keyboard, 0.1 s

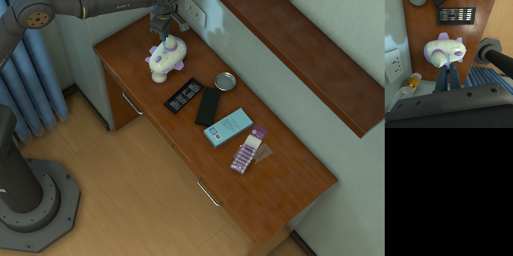R -34 1474 1092, 0 100 0, -46 0 -89, 7. Camera 1701, 4 89 45, 100 -4 0

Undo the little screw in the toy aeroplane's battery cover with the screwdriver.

> q12 x7
